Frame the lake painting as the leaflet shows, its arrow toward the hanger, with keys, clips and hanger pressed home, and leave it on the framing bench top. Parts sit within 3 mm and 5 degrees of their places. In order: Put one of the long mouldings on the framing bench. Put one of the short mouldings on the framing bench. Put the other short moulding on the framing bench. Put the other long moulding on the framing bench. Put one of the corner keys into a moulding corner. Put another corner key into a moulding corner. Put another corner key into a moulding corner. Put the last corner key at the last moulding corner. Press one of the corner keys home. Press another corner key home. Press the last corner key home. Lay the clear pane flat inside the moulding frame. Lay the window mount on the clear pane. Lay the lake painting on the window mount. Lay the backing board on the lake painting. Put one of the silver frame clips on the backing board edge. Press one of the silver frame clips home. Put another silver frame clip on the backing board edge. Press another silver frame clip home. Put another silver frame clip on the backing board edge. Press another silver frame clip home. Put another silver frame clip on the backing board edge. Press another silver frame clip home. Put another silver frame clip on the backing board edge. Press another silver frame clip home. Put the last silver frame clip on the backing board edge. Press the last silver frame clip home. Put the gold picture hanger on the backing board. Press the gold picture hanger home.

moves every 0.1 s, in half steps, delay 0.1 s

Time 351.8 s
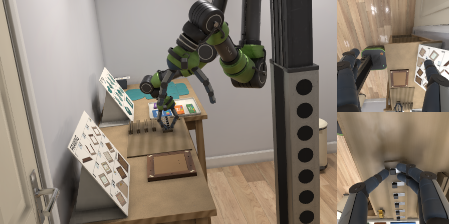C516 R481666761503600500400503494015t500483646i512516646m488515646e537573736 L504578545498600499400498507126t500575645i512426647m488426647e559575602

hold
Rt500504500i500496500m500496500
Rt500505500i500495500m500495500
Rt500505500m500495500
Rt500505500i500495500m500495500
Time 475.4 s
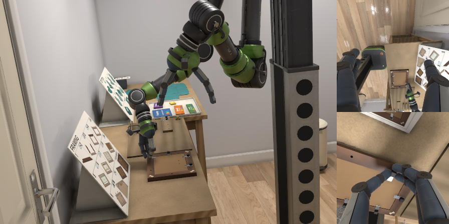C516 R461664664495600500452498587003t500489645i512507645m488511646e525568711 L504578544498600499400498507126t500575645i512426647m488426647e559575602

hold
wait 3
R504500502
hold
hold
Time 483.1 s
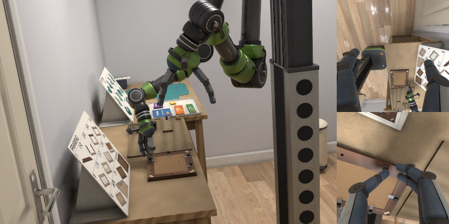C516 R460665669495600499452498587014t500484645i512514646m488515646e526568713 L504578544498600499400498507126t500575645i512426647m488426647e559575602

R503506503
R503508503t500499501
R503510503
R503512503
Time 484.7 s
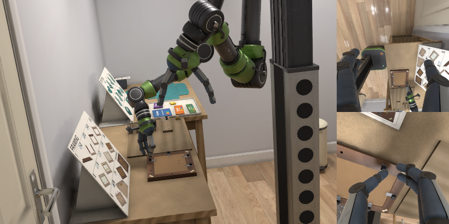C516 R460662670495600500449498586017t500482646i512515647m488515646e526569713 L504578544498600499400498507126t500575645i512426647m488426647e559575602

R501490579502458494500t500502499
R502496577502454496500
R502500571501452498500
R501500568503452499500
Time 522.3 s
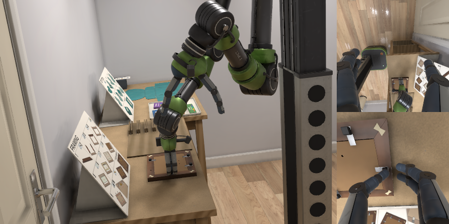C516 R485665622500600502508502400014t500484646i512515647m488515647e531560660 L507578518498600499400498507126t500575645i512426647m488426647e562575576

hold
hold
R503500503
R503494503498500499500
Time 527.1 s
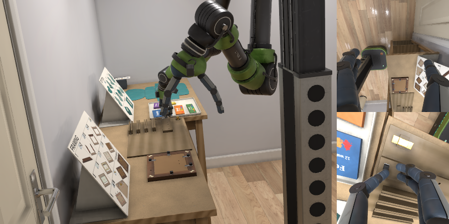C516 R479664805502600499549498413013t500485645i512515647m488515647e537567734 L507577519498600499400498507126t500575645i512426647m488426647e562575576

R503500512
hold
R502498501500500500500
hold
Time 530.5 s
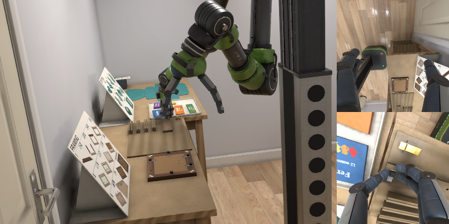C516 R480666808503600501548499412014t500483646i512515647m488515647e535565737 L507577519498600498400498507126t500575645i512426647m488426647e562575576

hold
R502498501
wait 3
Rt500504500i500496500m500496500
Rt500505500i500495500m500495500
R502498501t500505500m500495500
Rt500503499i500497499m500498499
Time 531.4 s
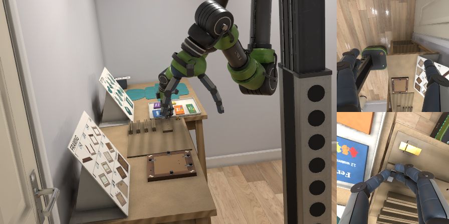C516 R480666808503600501548499412008t500487646i512511647m488512647e535565738 L507577519498600498400498507126t500575645i512426647m488426647e562575576

Rt500505497i500497498m500496498
hold
Rt500504498i500497499m500494498
Rt500503499
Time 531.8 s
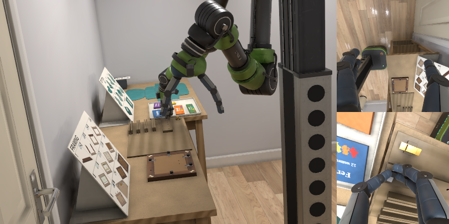C516 R480666808503600501548499412003t500489644i512508645m488512647e534565738 L507577519498600498400498507126t500575645i512426647m488426647e562575576

hold
hold
hold
hold
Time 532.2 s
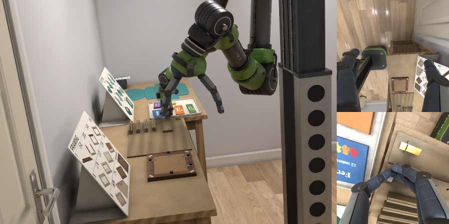C516 R480666808503600501548499412003t500489644i512506645m488512646e534565738 L507577519498600498400498507126t500575645i512426647m488426647e562575576

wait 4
R503496499
hold
R503494499
R503492499
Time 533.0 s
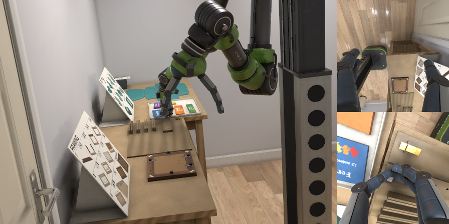C516 R480666808503600501548499412003t500489644i512506645m488512646e535565737 L507577519498600498400498507126t500575645i512426647m488426647e562575576

R500488500
R500486500
R501486498
R503484499
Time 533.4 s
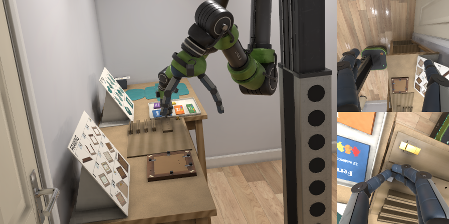C516 R480664809503600501548499412003t500489644i512506645m488512646e535565737 L507577519498600498400498507126t500575645i512426647m488426647e562575576

R503484499
R503482499
R502482501
R502484496
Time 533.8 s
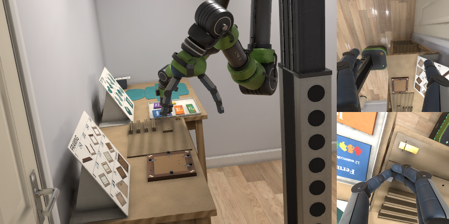C516 R480662808503600501548499412003t500489644i512506645m488511647e537566735 L507577519498600498400498507126t500575645i512426647m488426647e562575576

R501488478500506500500
R499492456499512502500
R497496431498524504500
R495496415498532506500
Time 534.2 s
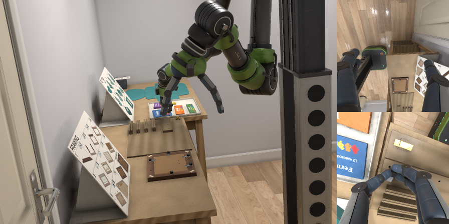C516 R479660803503600500543499410003t500489644i512506645m488511647e539569730 L507577519498600498400498507126t500575645i512426647m488426647e562575576

R495498411498540504500
R494496413499544502500
R494498417500546500500
R494498417500548500500
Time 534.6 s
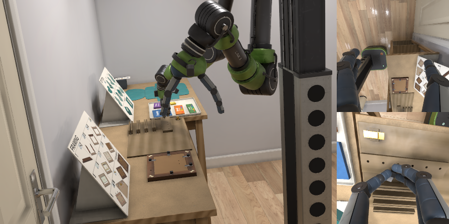C516 R478660790501600499524499403003t500489644i512506645m488511647e542572722 L507578519498600498400498507126t500575645i512426647m488426647e562575576

R496500418500548500500
R494500419500548500500
R494500417500546500500
R494500417500546500500t500503500m500493498
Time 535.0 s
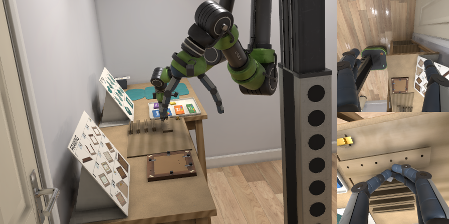C516 R477660777501600499497499400003t500489644i512506645m488511646e544574716 L507578519498600498400498507126t500575645i512426647m488426647e562575576

R494500419500546500500
R495500421500548500500
R494500419498548499500
R494498419498548499500
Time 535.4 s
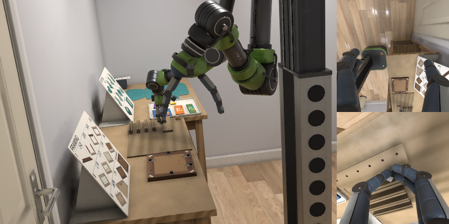C516 R475660763500600500471500404003t500488646i512506645m488511647e544574713 L507578519498600498400498507126t500575645i512426647m488426647e562575576

R494498417498546499500
R495498420500546500500
R495500420500546500500
R495500420498548499500
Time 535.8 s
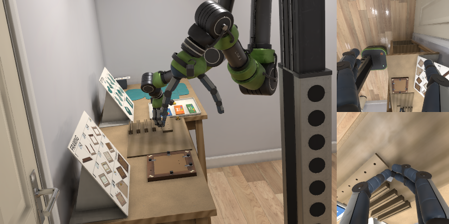C516 R474660750500600500446500416003t500488646i512506645m488511647e542574710 L507578519498600498400498507126t500575645i512426647m488426647e562575576

R494500419498548499500
R495500420498548499500
R495500420498546499500
R496498418498546499500
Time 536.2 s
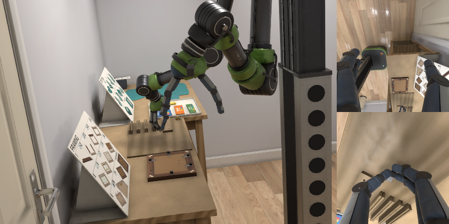C516 R472660737500600500425500433003t500488646i512506645m488511647e539573708 L507578519498600499400498507126t500575645i512426647m488426647e562575576

R496498418498546499500
R494498419500546500500
R493498421500546500500
R493498421498548499500
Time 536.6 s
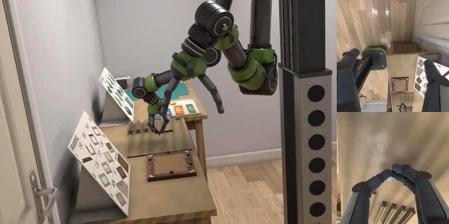C516 R471660723500600500411500455003t500488646i512506645m488511647e536573706 L507578519498600499400498507126t500575645i512426647m488426647e562575576

R495498421498548499500
R495498421497548501500
R495498420498546499500
R495500420498546499500
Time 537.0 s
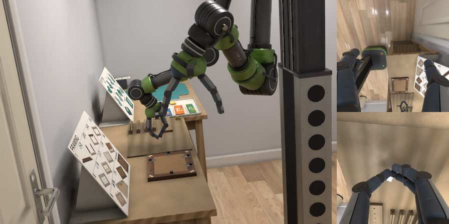C516 R469660710500600500402500481003t500488646i512506645m488510647e533572703 L507578519498600499400498507126t500575645i512426647m488426647e562575576

R494498417498546499500
R494498417499548502500
R494498417499548502500
R495500420497548501500
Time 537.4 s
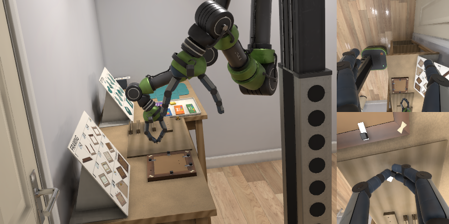C516 R468660696500600501400500507003t500488646i512506645m488510647e531571701 L507578519498600499400498507126t500575645i512426647m488426647e562575576

R495500421498546499500
R495500421498546499500
R495500420498546499500
R495500420497548501500
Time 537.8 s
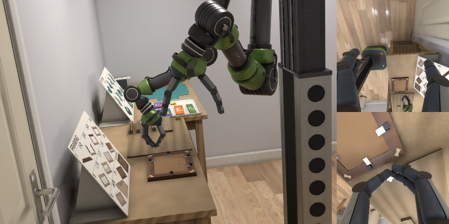C516 R467660683500600501406500533003t500488646i512506645m488510647e530570698 L507578518498600499400498507126t500575645i512426647m488426647e562575576

R495498420497548501500
R495498420499548502500
R495498420500548500500
R495498420500546500500
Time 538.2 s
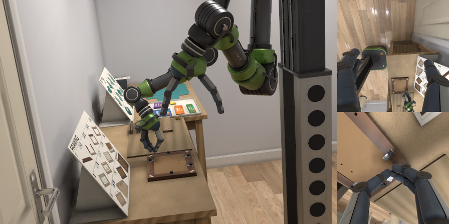C516 R466660668500600501420500560003t500488646i512506645m488510647e529570694 L507578518498600499400498507126t500575645i512426647m488426647e562575576

R494498419497546501500
R494498419497546501500
R494500417497546503500
R495502415498544504500
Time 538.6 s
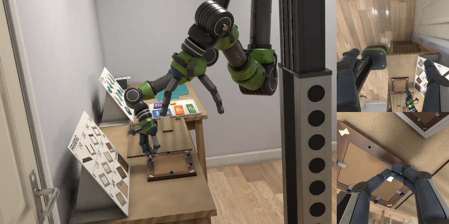C516 R464660656500600501436500577003t500488646i512506645m488510647e529570692 L507578518498600499400498507126t500575645i512426647m488426647e562575576

R497504416497534507500
R497506420498524510500
R499512441498514510500
R501516463498508506500
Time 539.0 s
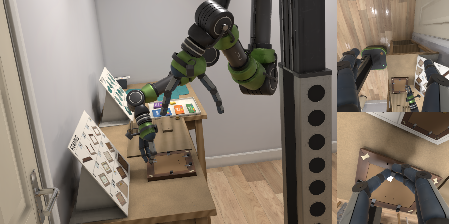C516 R463661641496600500453498588003t500488646i512506645m488510647e529569687 L507578518498600499400498507126t500575645i512426647m488426647e562575576

R500514485
hold
hold
R503500503499500502500
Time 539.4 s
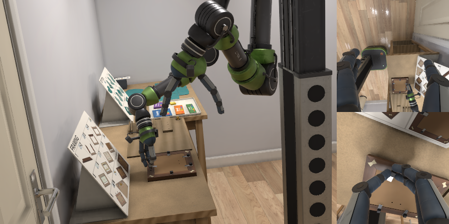C516 R463663639495600500454498589003t500488646i512506645m488510647e528568686 L507578518498600499400498507126t500575645i512426647m488426647e562575576

hold
hold
R502498501
hold
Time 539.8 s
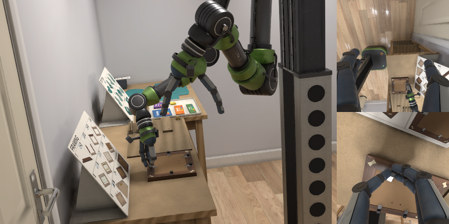C516 R463663639495600500454498589003t500488646i512506645m488510647e529568686 L507578518498600499400498507126t500575645i512426647m488426647e562575576

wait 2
R501500503
R498500504
R498502504
R498502504
R500504504
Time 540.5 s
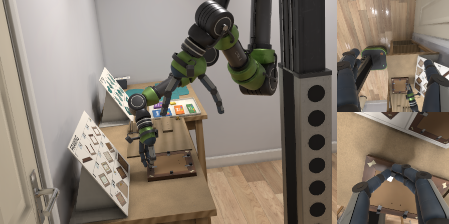C516 R463663639494600500454498589003t500488646i512506645m488510647e528568686 L507578518498600499400498507126t500575645i512426647m488426647e562575576

R500502504
hold
hold
hold
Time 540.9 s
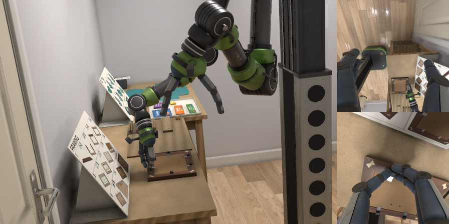C516 R462664640495600500454498589003t500488646i512506645m488510647e528568686 L507578518498600499400498507126t500575645i512426647m488426647e562575576

hold
hold
hold
hold
R501500503
hold
R500500504
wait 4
R504498500
hold
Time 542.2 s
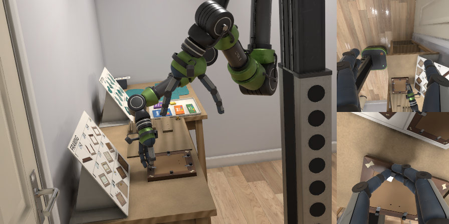C516 R462664640495600500454498589003t500488646i512506645m488510647e527568686 L507578518498600499400498507126t500575645i512426647m488426647e562575576

hold
R504498502
R504500502
hold
R502502501
hold
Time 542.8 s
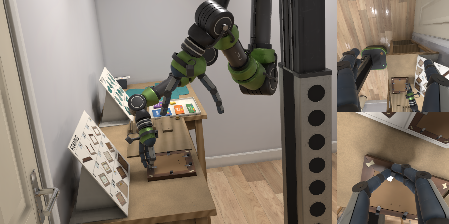C516 R463664640495600500454498589003t500488646i512506645m488510647e528568686 L507578518498600499400498507126t500575645i512426647m488426647e562575576

R501502503
hold
R501502503
hold
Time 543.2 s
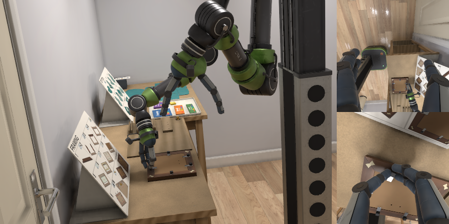C516 R463665640495600500454498589003t500488646i512506645m488510647e527568685 L507578518498600499400498507126t500575645i512426647m488426647e562575576

R501498503
hold
hold
hold
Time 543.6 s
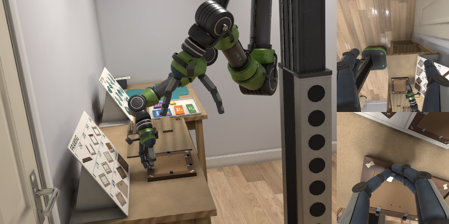C516 R462665640495600500454498589003t500489646i512506645m488510647e527568685 L507578518498600499400498507126t500575645i512426647m488426647e562575576

hold
hold
hold
R504500502t500505498
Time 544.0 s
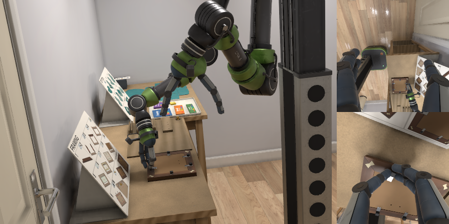C516 R462665640495600500454498589003t500488646i512506645m488510647e527568685 L507578518498600499400498507126t500575645i512426647m488426647e562575576

hold
hold
R502500501
hold
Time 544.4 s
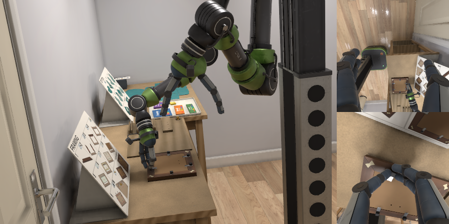C516 R463665640495600500454498589002t500489645i512506645m488511647e527568685 L507578518498600499400498507126t500575645i512426647m488426647e562575576

R502502501
hold
hold
R502500501
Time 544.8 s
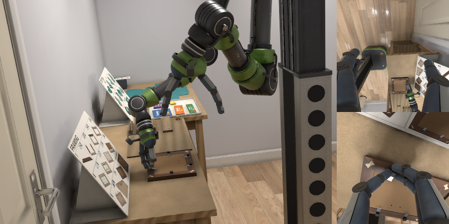C516 R463665640495600500454498589002t500489645i512506645m488511647e527568685 L507578518498600499400498507126t500575645i512426647m488426647e562575576

hold
R502502501
R501502503
R501504503
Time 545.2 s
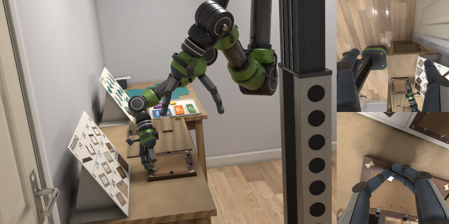C516 R463666640495600500454498589002t500489645i512506645m488511647e527568685 L507578518498600499400498507126t500575645i512426647m488426647e562575576

hold
R501502503
hold
hold
